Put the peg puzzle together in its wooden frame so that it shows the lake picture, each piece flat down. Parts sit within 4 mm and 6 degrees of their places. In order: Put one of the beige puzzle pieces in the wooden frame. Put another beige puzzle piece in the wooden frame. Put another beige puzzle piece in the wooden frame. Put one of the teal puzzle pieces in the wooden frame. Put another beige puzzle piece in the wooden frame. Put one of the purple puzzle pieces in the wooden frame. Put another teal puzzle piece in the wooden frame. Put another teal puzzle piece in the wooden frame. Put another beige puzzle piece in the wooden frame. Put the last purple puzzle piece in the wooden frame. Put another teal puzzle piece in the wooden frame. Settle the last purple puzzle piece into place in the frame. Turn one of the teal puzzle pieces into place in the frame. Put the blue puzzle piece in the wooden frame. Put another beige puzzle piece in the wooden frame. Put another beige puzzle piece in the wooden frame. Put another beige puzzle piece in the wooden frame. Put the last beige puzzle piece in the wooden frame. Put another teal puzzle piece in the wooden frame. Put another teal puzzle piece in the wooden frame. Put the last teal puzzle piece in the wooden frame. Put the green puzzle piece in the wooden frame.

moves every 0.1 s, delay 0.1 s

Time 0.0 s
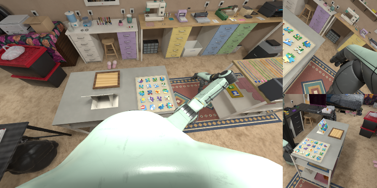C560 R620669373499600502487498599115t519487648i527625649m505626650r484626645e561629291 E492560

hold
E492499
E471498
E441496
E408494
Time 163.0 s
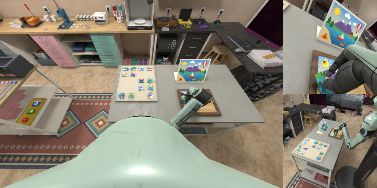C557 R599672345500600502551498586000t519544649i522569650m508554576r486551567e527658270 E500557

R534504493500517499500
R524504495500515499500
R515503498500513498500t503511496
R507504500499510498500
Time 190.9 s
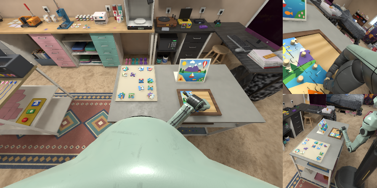C557 R611681327509600504596491526000t519543648i522568650m508554576r486551567e517662263 E500557

hold
R499502500
R499502500
R499502500
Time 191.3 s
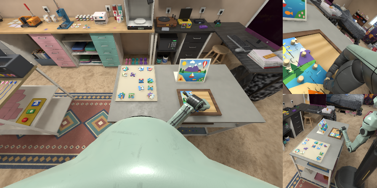C557 R611682327509600504596491526000t519543648i522568650m508554576r486551567e517662263 E500557

R498502500
R498502500
hold
hold
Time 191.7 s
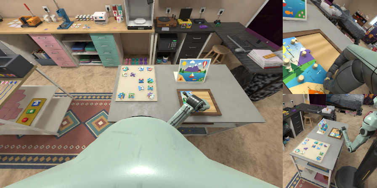C557 R611682327509600504596491526000t519542648i522569650m508554576r486551567e517662263 E500557

Rt500505498i501494498
Rt500499500i500499500
Ri500501500
hold
Rt500499500i500501500
Ri500501500
Rt500495500i499505500m500500501r500500501
Rt501492501i499508500m500499506r500498506
Rt501491501m500499505r500499506
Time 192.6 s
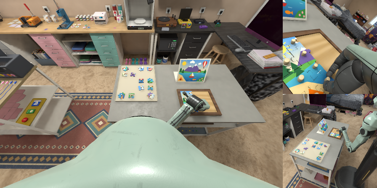C557 R611682327509600504596491526006t519539648i521574650m508553578r486551569e517662263 E500557

Rt501491501m500499509r500499506
Rr500499506
Rt501494500m500500506r500499505
Rt500495501r500499504
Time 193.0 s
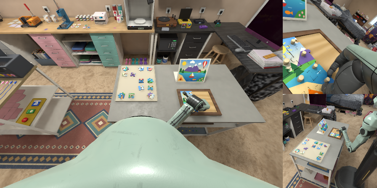C557 R611682327509600504596491526014t520532648i521578650m508552587r486549578e517662263 E500557

Rt500497501m500500502
hold
Rt500498501
hold
R499501500t500498500
R499500500t500499500
R499496500500499499500t499499500
R498491500
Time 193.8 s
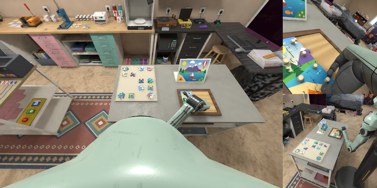C557 R611681327509600504596491526014t520532649i521578650m508552589r486548579e517662263 E500557

R498487500t500502500
R496486503500498500500t500503500
R491487507499494501500
R482489514499491501500
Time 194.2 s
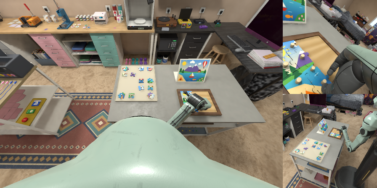C557 R610676328509600504595490529012t520534649i521578650m508552589r486548579e518662265 E500557

R470492523500489500500
R461496529500489500500
R459498530499491501500
R460499531499492501500
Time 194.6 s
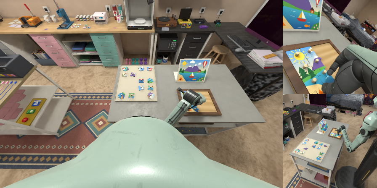C557 R597672338508600505589491544011t520535649i521578650m508552589r486548579e515662267 E500557

R461500531500492501500
R461500531500493501500
R461500531500493501500
R461500532500493501500
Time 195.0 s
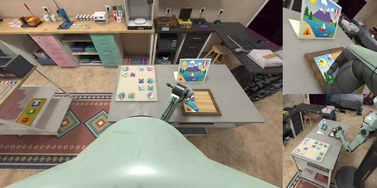C557 R580672352507600504584492554011t520535649i521578650m508552589r486548579e511662270 E500557

R462500533500493501500
R462500533500492501500
R462499533500492501500
R464497534500492501500
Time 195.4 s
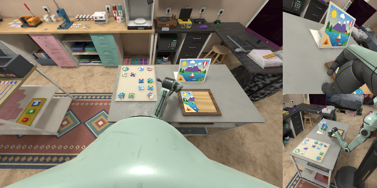C557 R563672367506600505577493563011t520535649i521578650m508552589r486548579e508660277 E500557

R465497535500491501500
R466496536500491501500
R468494537500491501500
R469493537500490501500
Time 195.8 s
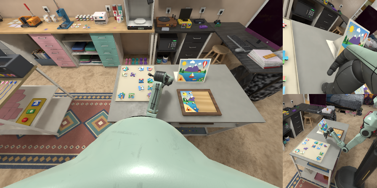C557 R548669383504600504569494572011t520535649i521578650m508552589r486548579e506656287 E500557

R469492537500490501500
R469492538500491501500
R470492538500491500500
R471492539500490500500
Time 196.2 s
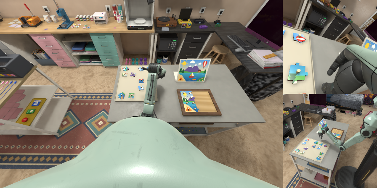C557 R535666400503600504558496582011t520535649i521578650m508552589r486548579e503650299 E500557

R471491539500490501500
R471490539500491501500
R472490539500491500500
R473490539501491500500
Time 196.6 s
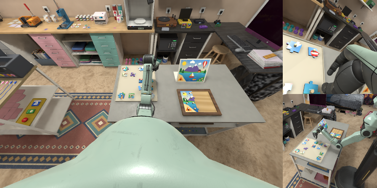C557 R522661417502600502545497589011t520535649i521578650m508552589r486548579e500640313 E500557

R473489539501491501500
R475488540500491501500
R476488540500491500500
R478489537501492500500
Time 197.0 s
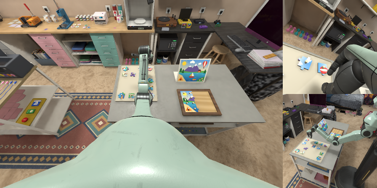C557 R510656435501600501532499595011t520535649i521578650m508552589r486548579e497625326 E500557

R482491532501494501500
R486493526501495501500
R489494520501495500500
R492496516
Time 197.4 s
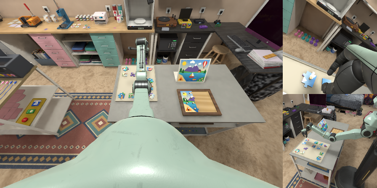C557 R503652448500600500523499597011t520535649i521578650m508552589r486548579e495612335 E500557

R495497513501498500500
R496498510501498500500
R497499508501498500500
R497500506
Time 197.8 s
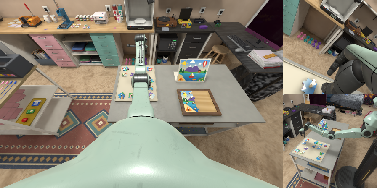C557 R500650453500600501519499598011t520535649i521578650m508552589r486548579e495605338 E500557

R497499505
hold
R499501501
hold
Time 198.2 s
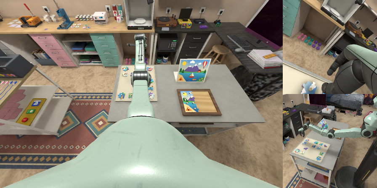C557 R500650455500600501519499598011t520535649i521578650m508552589r486548579e495603339 E500557

R499501501500499500500
hold
R499501500
R499503500
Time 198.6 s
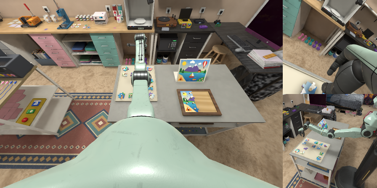C557 R500650455500600501518499598011t520535649i521578650m508552589r486548579e495603339 E500557

R499508500e507508500
R499516500e507516500
R499523500e507521500
R499527501e507522499
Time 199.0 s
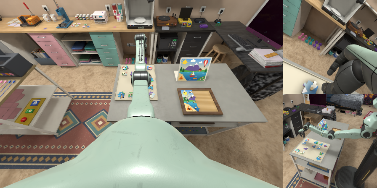C557 R500650455500600501518499598011t520535649i521578650m508552589r486548579e495603339 E500557

R499528500e506523499
R499523500e506522500
R499521500e506521500
R499522500e506521500
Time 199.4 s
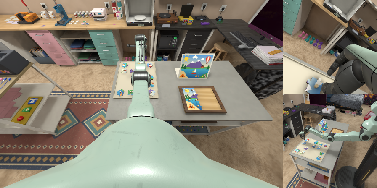C557 R500651455500600501518499598011t520535649i521578650m508552589r486548579e495604338 E500557

R499522500e506521500
R499521501e506521500
R499521501e506521500
R499518500e506521500
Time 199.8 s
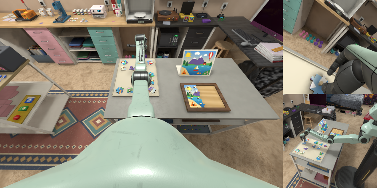C557 R500651455500600502518498598011t520535649i521578650m508552589r486548579e495603339 E500557

R499511500
hold
hold
hold
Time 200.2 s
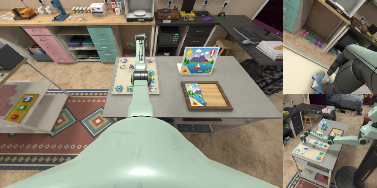C557 R500650455500600501518498598011t520535649i521578650m508552589r486548579e495603339 E500557

hold
R500505501500501500500
R501507501
R501509501
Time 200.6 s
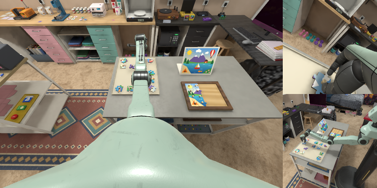C557 R501651455500600502519499598011t520535649i521578650m508552589r486548579e495603339 E500557

R500511501501500500500
R499510500
R499509500
R499507500
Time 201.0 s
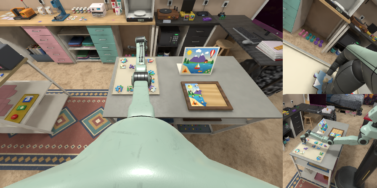C557 R501655456500600502519498598011t520535649i521578650m508552589r486548579e495605338 E500557

R499506500
R499504500
hold
hold
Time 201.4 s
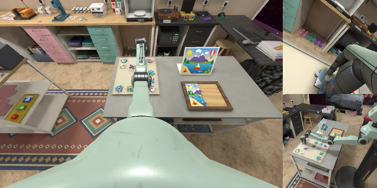C557 R501656456500600502519498598011t520535649i521578650m508552589r486548579e495605338 E500557

hold
R499500500t500503500i500497500
R499500500499501500500t500505500i500495500
Rt500505500
Rt500505500i501495500
R500501500t500505500i501495500
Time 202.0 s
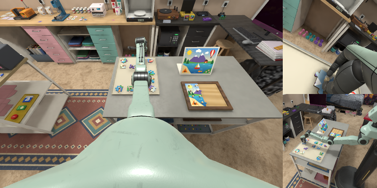C557 R501656455500600502520498598004t520539649i521574650m508552589r486548579e495604338 E500557

Rt500505500i501495500
Rt499505500i500495500
Rt500502499i500498499
Rt501506498i501494498m500500501r500500501
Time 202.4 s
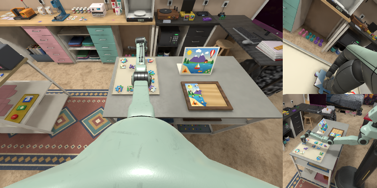C557 R501656455500600502520498598000t519543649i521570651m508552589r486548579e495604338 E500557

Rt501498499i501502499m500500503r500500502
Rt500495500i501505500m500501504r500500503
Ri500505500m500501504r500500504
Rt500497501m500501503
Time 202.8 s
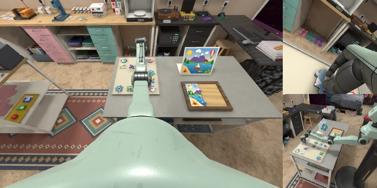C557 R501656455500600502520499598004t520540649i522573650m508553592r486548582e495604338 E500557

Rt501499500i498501500m500501503r500501503
Rr500501502
Rt501502500i499498500r500501502
Rt501506500i501494500m499500501
Rt501510499i501490499m499500502r500500501
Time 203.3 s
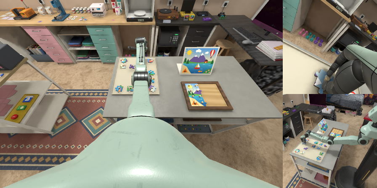C557 R501656455500600502520499598006t520539649i521574650m508554596r486549586e495604338 E500557

Rt499510498i502490498r500500501
Ri501492498m500501501r500500501
Rt498507498i502492498r500500501
Rt498508498i503492498
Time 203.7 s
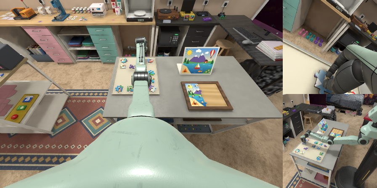C557 R501656455500600502520498598000t519543649i522569650m507554598r486549587e495604338 E500557

Rt497509498i504492498m500500501r500500501
Rt497510499i504492498
Rt498510499i504491498
Rt499510499i503491498
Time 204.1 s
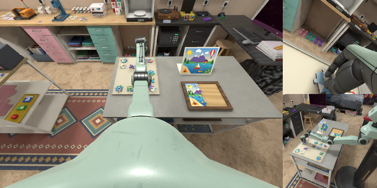C557 R501656455500600502520498598000t514546649i526567651m508554598r486549588e495604338 E500557

Ri502492498
Rt495497501i503503502
Rt493495501i504506502
Rt493494500i506507501
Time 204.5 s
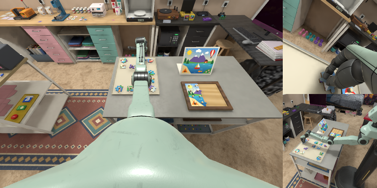C557 R501656455500600502520499598000t511550649i530562650m507555599r486549588e495604338 E500557

Rt496496500i503505500
Rt502494500i498507500
Rt509493500i491507500
Rt513493500i488506500
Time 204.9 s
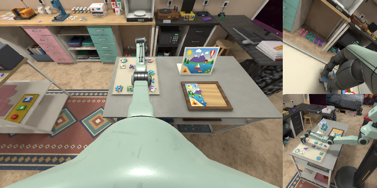C557 R501656455500600502520499598000t509543650i532570651m507554599r486549588e495604338 E500557

Rt510497499i490502500
Rt506503499i496497499
Rt503508499i500491499
Rt501510498i501489498
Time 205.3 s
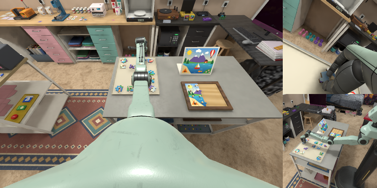C557 R501656455500600502520498598003t521541649i521572650m507554599r486549588e495604338 E500557

Rt499508499
Rt498504499i501496499
Rt497503499
Rt497503499i502497499
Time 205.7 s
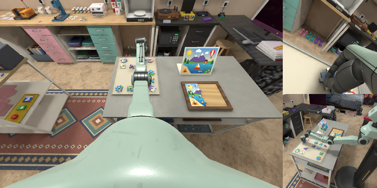C557 R501656455500600502520499598000t520549648i523565649m507554599r486549588e495604338 E500557

Rt497503499i503497499
Rt497504500i503496499
Rt497504500i503496499
hold
Rt498504499
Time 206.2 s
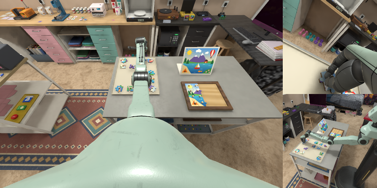C557 R501656455500600502520499598000t516550648i527563649m507554599r486549588e495604338 E500557

Rt499500500i501500500
Rt497495501i503504501
Rt494491501i504508501
Rt495492501i503508501
Rt500493500i499507501
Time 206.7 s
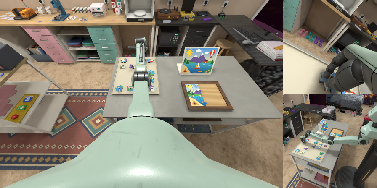C557 R501656455500600502520498598000t511545649i530568650m507554599r486549588e495604338 E500557

Rt506495500i495505501
Rt508496500i492504500
Rt499500500i501500500
Rt500499500i499500500m500499497r500500498
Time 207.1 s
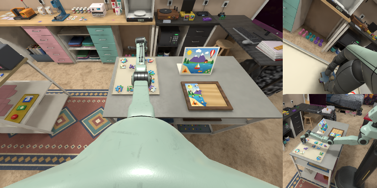C557 R501656455500600502520498598006t516539649i525575651m507554599r486549588e495604338 E500557

Rt504498500i497500500m500498492r500499492
Rm500498492
hold
Ri498500499
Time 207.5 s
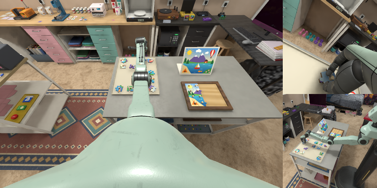C557 R501656455500600502520498598007t519537649i523574651m508552591r486549581e495604338 E500557

Rt500497499i498503499
hold
hold
Rt500499500
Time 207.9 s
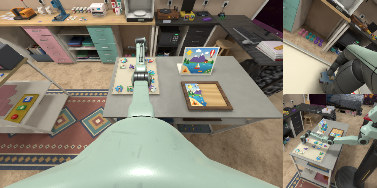C557 R501656455500600502520498598011t519535648i521577650m508552590r486548580e495604338 E500557

R499501502500501500500
R500501503500502500500
R501500505500503500500
R502500505500504500500
